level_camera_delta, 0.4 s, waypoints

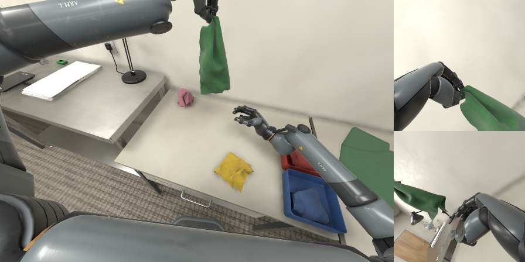R 175 410 408, -99 -12 10, 10 0 100, 32, tips 17 23 123, 26 72 124, 6 72 125, -13 40 67. L 36 99 504, 33 82 46, -48 57 -67, 0, tips 17 -42 122, 24 -57 125, 6 -58 125, -13 -51 121. Base. Head 6 52. Camera 1419, 0 79 62, 100 0 0

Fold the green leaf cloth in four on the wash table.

R499499500500500500501t500500500i500500500m500499500r500500499 L501500499499499501500t504470484i498520491m500512495r500500500 B500500500 E499500
